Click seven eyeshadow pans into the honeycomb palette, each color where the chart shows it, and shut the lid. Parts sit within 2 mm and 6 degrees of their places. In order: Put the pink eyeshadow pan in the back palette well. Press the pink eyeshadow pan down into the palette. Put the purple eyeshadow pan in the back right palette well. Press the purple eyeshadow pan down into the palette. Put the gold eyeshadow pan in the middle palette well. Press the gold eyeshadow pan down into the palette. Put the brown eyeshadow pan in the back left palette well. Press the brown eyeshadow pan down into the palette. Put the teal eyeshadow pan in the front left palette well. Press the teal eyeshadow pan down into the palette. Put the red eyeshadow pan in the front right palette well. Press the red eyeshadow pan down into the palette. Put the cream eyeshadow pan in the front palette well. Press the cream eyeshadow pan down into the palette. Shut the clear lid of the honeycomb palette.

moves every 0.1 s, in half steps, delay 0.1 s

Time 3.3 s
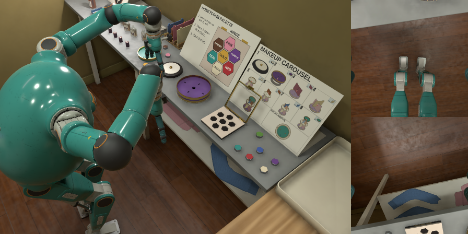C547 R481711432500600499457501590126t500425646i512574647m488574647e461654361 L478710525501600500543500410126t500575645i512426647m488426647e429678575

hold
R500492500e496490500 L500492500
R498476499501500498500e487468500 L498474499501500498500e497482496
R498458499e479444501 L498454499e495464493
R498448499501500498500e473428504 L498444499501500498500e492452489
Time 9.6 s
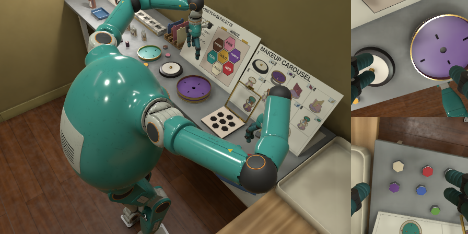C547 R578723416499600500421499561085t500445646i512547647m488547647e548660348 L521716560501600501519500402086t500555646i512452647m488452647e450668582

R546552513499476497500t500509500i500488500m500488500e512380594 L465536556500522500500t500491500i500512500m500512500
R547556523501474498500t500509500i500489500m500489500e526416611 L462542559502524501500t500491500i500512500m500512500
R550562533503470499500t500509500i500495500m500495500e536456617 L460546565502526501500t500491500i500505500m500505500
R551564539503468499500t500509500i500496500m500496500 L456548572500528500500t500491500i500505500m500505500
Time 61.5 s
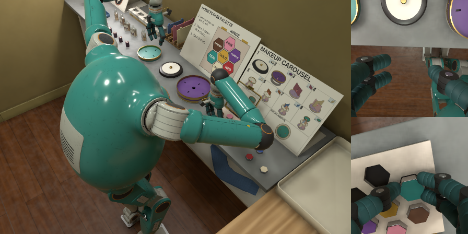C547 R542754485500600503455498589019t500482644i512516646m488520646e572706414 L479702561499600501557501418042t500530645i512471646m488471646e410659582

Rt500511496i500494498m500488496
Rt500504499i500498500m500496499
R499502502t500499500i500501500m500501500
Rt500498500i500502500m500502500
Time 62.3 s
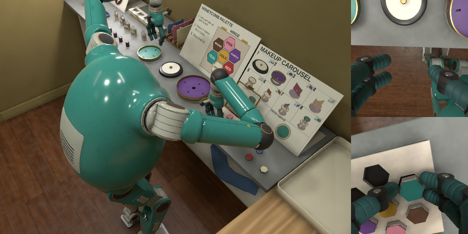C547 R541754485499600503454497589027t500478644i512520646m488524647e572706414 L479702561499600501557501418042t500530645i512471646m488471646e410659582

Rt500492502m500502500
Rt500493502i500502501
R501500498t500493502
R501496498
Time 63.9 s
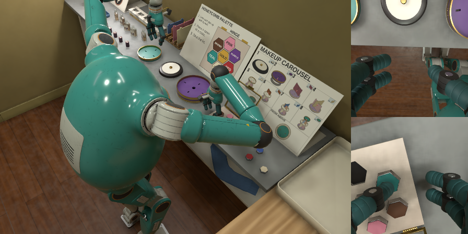C547 R539751491496599510455489588036t500473645i512527647m488527647e571706417 L479702561499600501557501418042t500530645i512471646m488471646e410659582

Rt500499501
R500508500t500499501
Rt500496501i500502500m500502500
R508500488500496500500t500495501
R517488474500492500500i500502500
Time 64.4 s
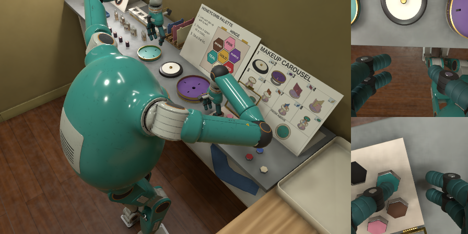C547 R539751491496599509454490588037t500473645i512527647m488528647e571706416 L479702561499600501557501418042t500530645i512471646m488471646e410659582

R532486445501484498500t500495501
R546490420499474497500t500499500
R556496402499468497500t500501500
R559498399499466496500
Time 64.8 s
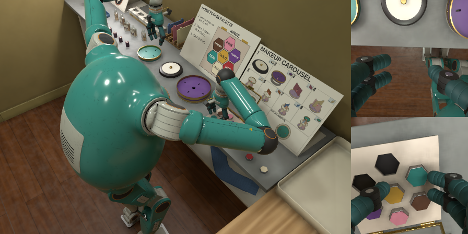C547 R547749478496600508442491581043t500468646i512529647m488529647e573700398 L479702561499600501557501418042t500530645i512471646m488471646e410659582

R560500397497466495500
R562500398495466496500
R562500398495466496500
R560500397497466497500
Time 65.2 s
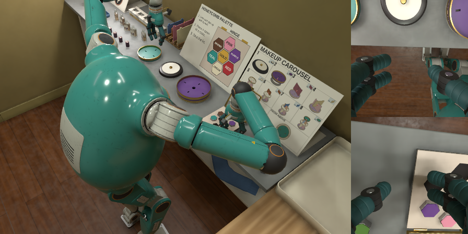C547 R559750458497600505425494566042t500470646i512529647m488529647e571692380 L479702561499600501557501418042t500530645i512471646m488471646e410659582

R554498408497468497500
R546498422497472497500
R535500442497480497500
R525500462499488497500
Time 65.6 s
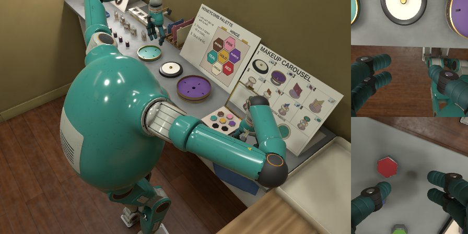C547 R570750439497600503412496547042t500470646i512529647m488529647e563680363 L479702561499600501557501418042t500530645i512471646m488471646e410659582

R512500481498494499500
R504500493
hold
R500500500500500500500
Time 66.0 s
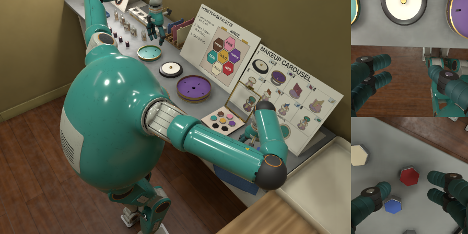C547 R574750433498600501409497542042t500470646i512529647m488529647e561676360 L479702561499600501557501418042t500530645i512471646m488471646e410659582

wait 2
R498510499500498500500
R498522499
R500532500500498500500
R500534500501498498500
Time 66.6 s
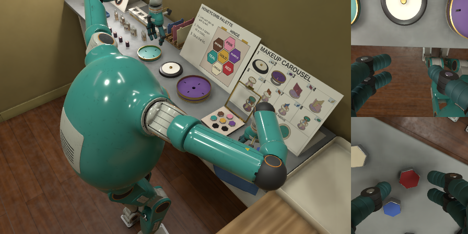C547 R574753433498600502409497541042t500470646i512529647m488529647e561678360 L479702561499600501557501418042t500530645i512471646m488471646e410659582

R500530500
R500522500
R500512500
hold
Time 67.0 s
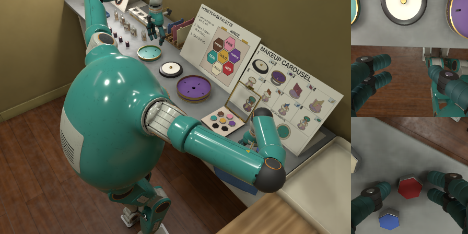C547 R574758433498600502408498540042t500470646i512529647m488529647e562681360 L479702561499600501557501418042t500530645i512471646m488471646e410659582

hold
Rt500508500i500493500m500493500
Rt500505500i500498500m500498500
Rt500512497i500491498m500492498
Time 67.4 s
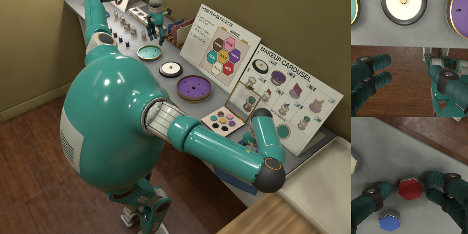C547 R574758433499600502408498540035t500474646i512525647m488525647e562681360 L479702561499600501557501418042t500530645i512471646m488471646e410659582

Rt500522492i500483495m500484495
Rt500529486i500476491m500476492
Rt500523489i500481493
R502500501i500484494m500478492
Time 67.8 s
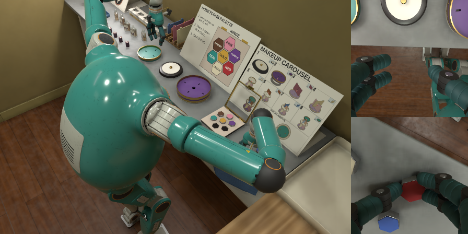C547 R574759433499600502408498540017t500484643i512515644m488521645e562681360 L479702561499600501557501418042t500530645i512471646m488471646e410659582

Rt500515494i500491497m500482494
R499490502t500514495i500492498m500483495
R498468506500498500500
R488454524500494500500
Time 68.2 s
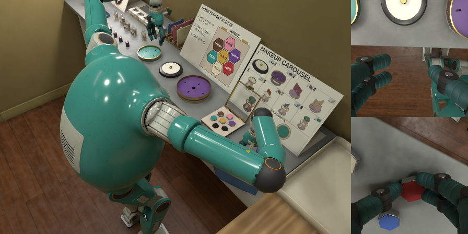C547 R574757434498600502408498540018t500483643i512515645m488521646e562681360 L479702561499600501557501418042t500530645i512471646m488471646e410659582

R466460561499486502500e528518545
R448476592499476502500t500514494i500493497m500486495e542548578 Le497494497
R440490609497472501500t500513495i500494498e546564605
R440498609500472500500t500512495i500495498m500487495
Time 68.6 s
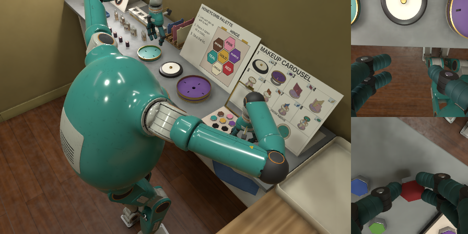C547 R566750448498600501404498527018t500483644i512515645m488520646e567685369 L479702561499600501557501418042t500530645i512471646m488471646e410659582

R446502598500474500500t500511496m500487496
R456504580499480502500
R470506555499486502500
R482506530502492501500
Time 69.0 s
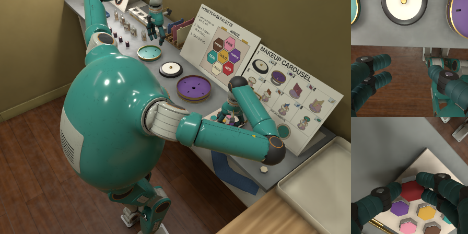C547 R555750468498600500401498510019t500482644i512515645m488520646e573696392 L479702561499600501557501418042t500530645i512471646m488471646e410658582

R492504512
hold
hold
hold
R501508498t500511496i500496499m500488496
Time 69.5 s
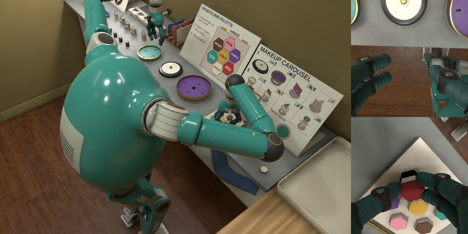C547 R553751470498600501400498508019t500482644i512515645m488520646e574698396 L479702561499600501557501418042t500530645i512471646m488471646e409658582

R501518498
R501518498
R501512498
R500508500
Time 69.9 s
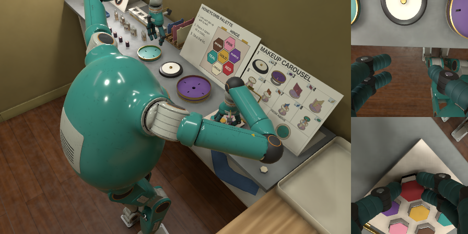C547 R554754470498600501400498508019t500482644i512516645m488521646e573699396 L479702561499600501557501418042t500530645i512471646m488471646e409658582

R500506500
R500504500
hold
hold
R500502500498500499500t500505498i500498499m500494498
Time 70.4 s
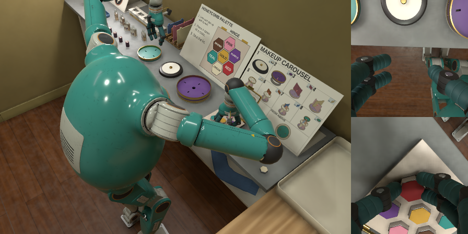C547 R554754470498600501400498508019t500483644i512516645m488521646e573699396 L479702561499600501557501418042t500530645i512471646m488471646e409658582

Rt500499500i500499500m500499500
Rt500498500i500501500m500501500
Rt500497500i500503500m500502500
Rt500496500i500504500m500504500
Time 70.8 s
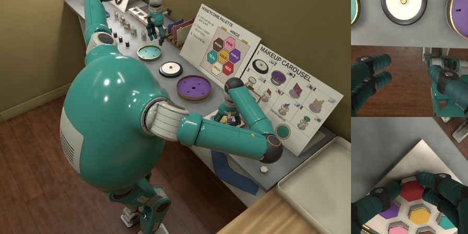C547 R553754470498600500400498508022t500481644i512517645m488522646e573700396 L479702561499600501557501418042t500530645i512471646m488471646e409658582

Rt500494501i500508500m500505500
Rt500492502i500507501m500506501
Rt500491502m500506500
Rt500491502i500503501m500501500
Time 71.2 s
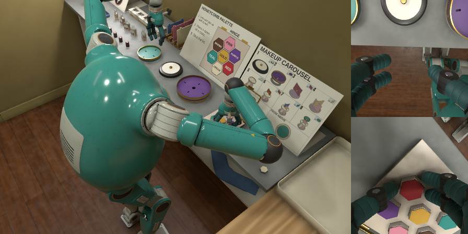C547 R553754470498600500400498508030t500478644i512523646m488526646e573700396 L479702561499600501557501418042t500530645i512471646m488471646e409658582

Rt500492502m500498500
R503502499t500493502
Rt500493502
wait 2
R502498501
R500494500t500496501
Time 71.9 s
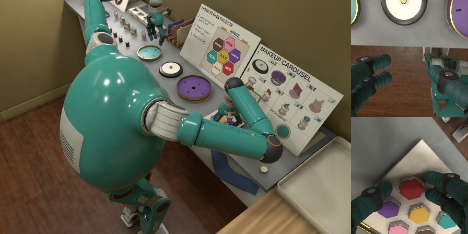C547 R553754470499600500400499508039t500471646i512526647m488526647e573699396 L479702561499600501557501418042t500530645i512471646m488471646e409658582

R500488500t500499500
R500482500t500504499
R492482504501500504500
R481484507501500509500t500504499
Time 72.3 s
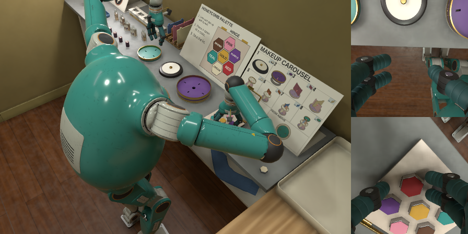C547 R553751470498600500400498508040t500469646i512526647m488526647e574698396 L479702561499600501557501418042t500530645i512471646m488471646e409658582

R474490509503500511500
R470498509502500513500
R477508507501500509500
R489512503501500504500
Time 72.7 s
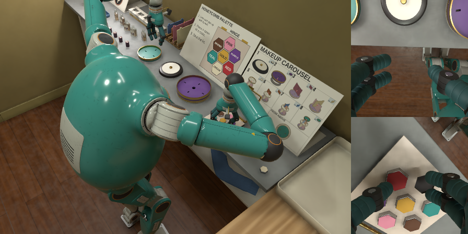C547 R548750472490599501401490508037t500472645i512526647m488526647e573699398 L479702561499600501557501418042t500530645i512471646m488471646e409658582

R496514501
R500514500
R500512500
hold
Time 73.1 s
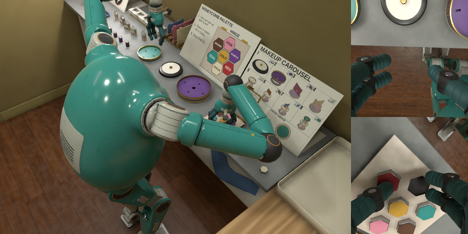C547 R547752472489599502401489508036t500473645i512526647m488526647e573700398 L479702561499600501557501418042t500530645i512471646m488471646e409658582

hold
R506496487499504502500t500496501i500503500m500503500
R518486470499508502500t500495502
R539484443499514497500t500496501
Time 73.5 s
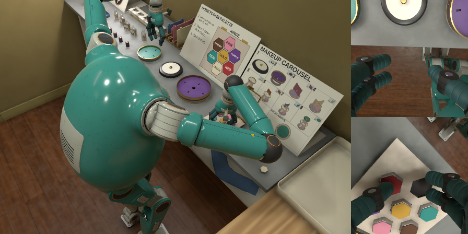C547 R548751470489599501401489510039t500472645i512527647m488527647e573700397 L479702561499600501557501418042t500530645i512471646m488471646e409658582

R556490421499520496500t500499500
R565496409499524497500
R568500406497526497500
R568500404497528495500
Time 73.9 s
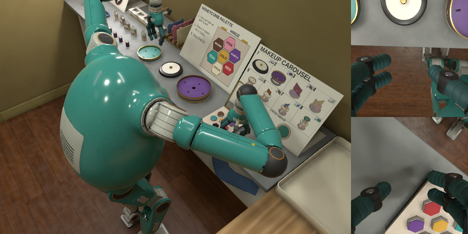C547 R562750450492600502404492528042t500470646i512529647m488529647e569689374 L479702561499600501557501418042t500530645i512471646m488471646e409658581

R569498402498526493500
R566498404497526495500
R566500405497526495500
R560500416499522496500
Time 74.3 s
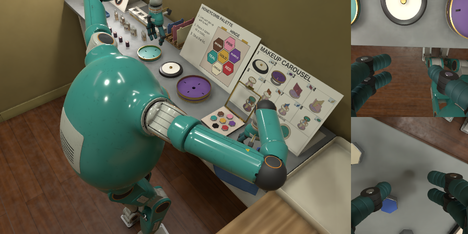C547 R577750430496600502412495547042t500470646i512529647m488529647e560675357 L479702561499600501557501418042t500530645i512471646m488471646e409658582

R549498432499518496500
R534498452499514496500
R522500469499508497500
R511500485
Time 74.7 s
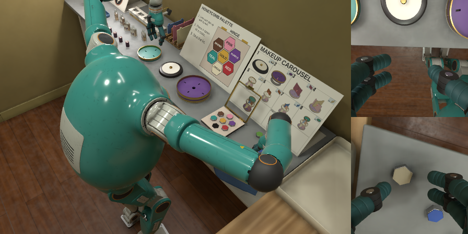C547 R585750418498600502417497556042t500470646i512529647m488529647e555667353 L479702561499600501557501418042t500530645i512471646m488471646e409658582

R504500495
hold
hold
R500512500
R500524500
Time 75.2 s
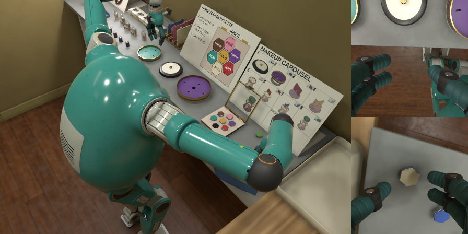C547 R585750418498600502417497556042t500470646i512529647m488529647e555667353 L479702561499600501557501418042t500530645i512471646m488471646e409658582

R500534500499500497500
R499536502
R499530502
R500520500
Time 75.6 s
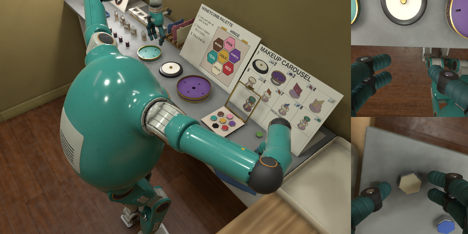C547 R585757418499600502417498556042t500470646i512529647m488529647e556672353 L479702561499600501557501418042t500530645i512471646m488471646e409658582

R501510498
hold
hold
hold
Rt500509500i500492500m500492500
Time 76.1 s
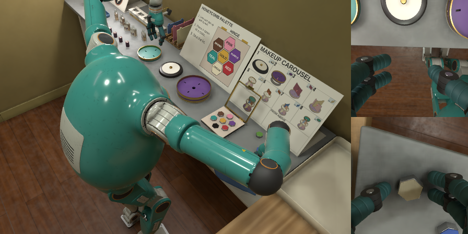C547 R585759418499600502417498556042t500470646i512529647m488529647e556672353 L479702561499600501557501418042t500530645i512471646m488471646e409658582

Rt500503499i500498499m500498499
Rt500513497i500490498m500490498
R501500503t500522492i500482495m500482495
Rt500528487i500477492m500477492
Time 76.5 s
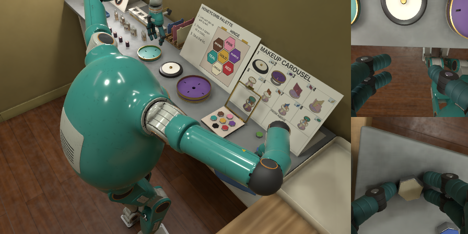C547 R585759418499600501417498556026t500479644i512522645m488522645e556672353 L479702561499600501557501418042t500530645i512471646m488471646e409658582

R500500500t500494502i500503502m500503501
Rt500505499i500499500m500494499
Rt500516494i500491497m500485495
R500488500t500526488i500482493m500479492
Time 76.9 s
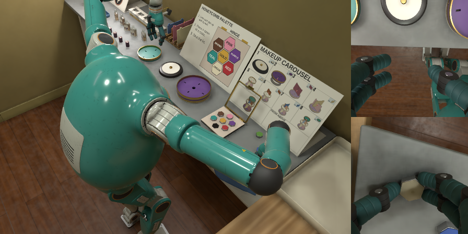C547 R585759418499600502417498556021t500482644i512517645m488521646e556672353 L479702561499600501557501418042t500530645i512471646m488471646e409658582

R499468502t500524488m500479492
R485456520500494500500m500477492
R463458551499486502500t500522489i500484494m500478492e512502514
R444468577499482502500t500521490i500485494m500479492e527526527
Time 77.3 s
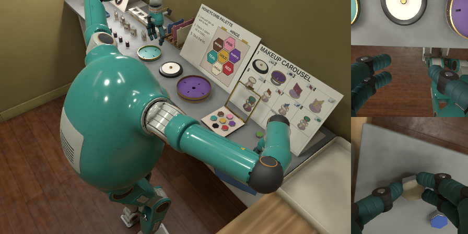C547 R581751423499600501415498552018t500484643i512516645m488521646e557670355 L479702561499600501557501418042t500530645i512471646m488471646e409658582

R434480590499478502500t500520491i500485495m500479493
R430492595501476503500i500486495m500480493
R429494597501476503500t500519491
R428494595499476502500t500518492i500487495m500481493
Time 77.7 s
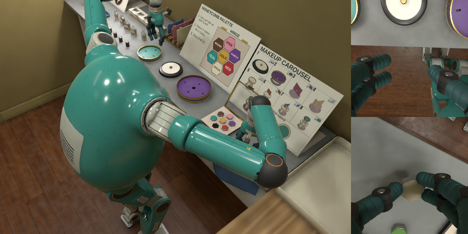C547 R569748440498600501408498539018t500484644i512516645m488521646e563679362 L479702561499600501557501418042t500530645i512471646m488471646e409658582

R428494595499476502500i500488495m500482493
R430494595501474503500t500517493i500488496m500482494
R430494595501474503500i500489496
R435498586502478501500m500483494
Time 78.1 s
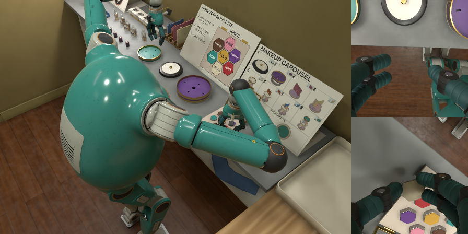C547 R552746463498600501402497518018t500483644i512516645m488521646e573695390 L479702561499600501557501418042t500530645i512471646m488471646e410658582

R445508573500482500500t500516493
R463518551500486500500i500490496m500484494
R482526524
R494524505t500515494i500491497m500484495
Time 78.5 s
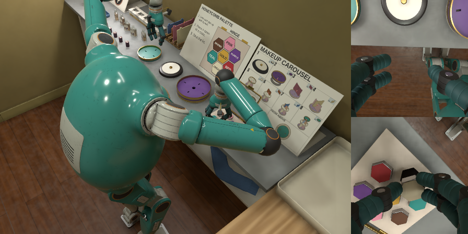C547 R543749475498600500400498508018t500483644i512516645m488521646e573701405 L479702561499600501557501418042t500530645i512471646m488471646e409658582

R500514500
hold
hold
hold
R501508496500504500500
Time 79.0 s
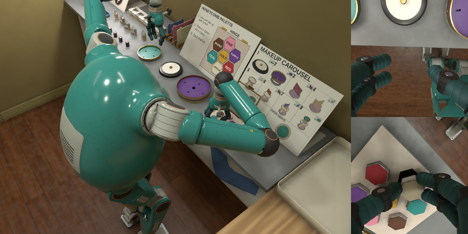C547 R543751475498600501400498508018t500483644i512516645m488521646e573702404 L479702561499600501557501418042t500530645i512471646m488471646e409658582

R504514495500506500500t500514494i500492497m500485495
R504514495
R501512498500502500500
R500510500
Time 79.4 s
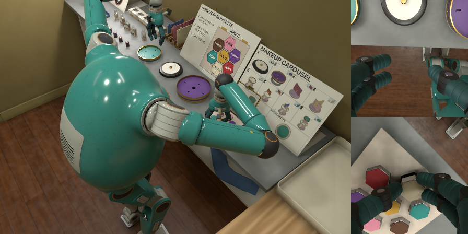C547 R544753474498600501401498511018t500483644i512516645m488521646e573703403 L479702561499600501557501418042t500530645i512471646m488471646e409658582

R500508500
hold
hold
R500502500t500511496i500494498m500489496
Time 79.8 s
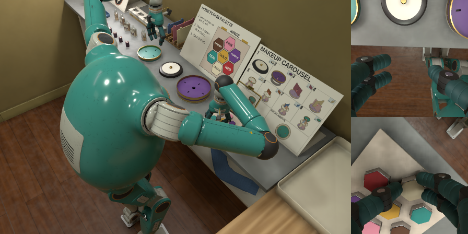C547 R544754474498600501401498511018t500483644i512516645m488521646e572704403 L479702561499600501557501418042t500530645i512471646m488471646e409658582

Rt500504499i500498499m500496499
Rt500499500i500501500m500501500
R497502501t500498500i500502500m500502500
Rt500497500i500502500m500502500
R497502501
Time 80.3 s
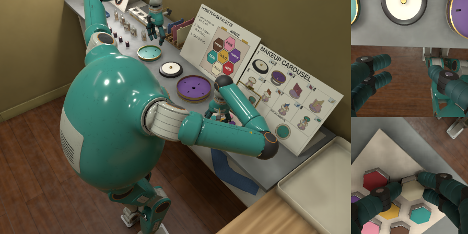C547 R544754474498600501401498511022t500482644i512518646m488523647e572704403 L479702561499600501557501418042t500530645i512471646m488471646e409658582

R497500501
Rt500498501
Rm500499500
hold
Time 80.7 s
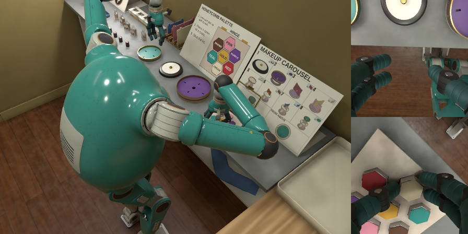C547 R543754474498600501401498511024t500481644i512519646m488524646e572704403 L479702561499600501557501418042t500530645i512471646m488471646e409658582

R499500502t500498500
Rm500499500
hold
hold
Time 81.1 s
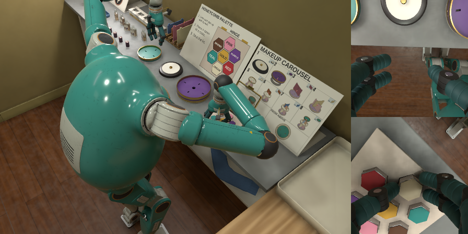C547 R543754474498600501401498511024t500480644i512519646m488523646e572704404 L479702561499600501557501418042t500530645i512471646m488471646e409658582

R500496500
R500494500
R500488500
R500484500t500501500
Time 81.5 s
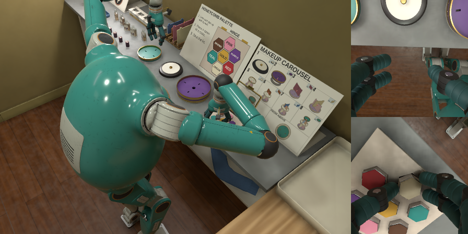C547 R543753474498600501401498511025t500479644i512519646m488523646e573703404 L479702561499600501557501418042t500530645i512471646m488471646e409658582

R497482501499500502500t500500501i500502500
R490482505500500506500t500499501i500503500
R481488508501500509500t500498501i500503501
R474496509503500511500t500498501
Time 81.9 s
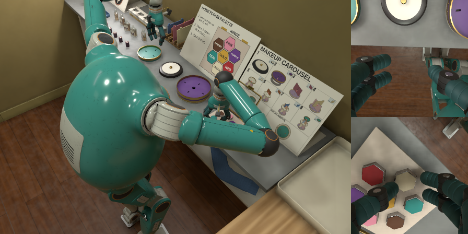C547 R541749475494600501401494511027t500478645i512521646m488523646e573702405 L479702561499600501557501418042t500530645i512471646m488471646e409658582

R479504508501500511500
R491510503i500501500
R497516501t500499500
R498516499
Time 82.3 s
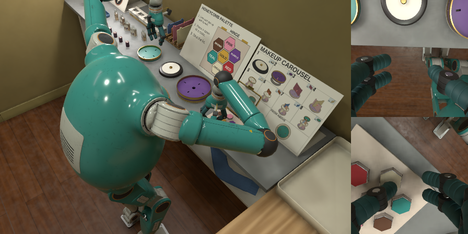C547 R538751476489599501401489511029t500477646i512523646m488523646e572704406 L479702561499600501557501418042t500530645i512471646m488471646e409658582

R498510499
hold
hold
R508486507500494500500t500492501i500506500m500507500
R522464516502488501500t500481500i500515500m500515500
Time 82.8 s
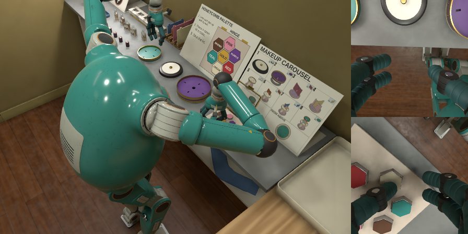C547 R538752476490599501401490510029t500477645i512523646m488523646e573704406 L479702561499600501557501418042t500530645i512471646m488471646e409658582

R545444529503478499500t500479500i500519500m500519500
R565434540504468495500t500486500
R573430546504462495500t500494500
R575430549502460494500t500499500e510440541
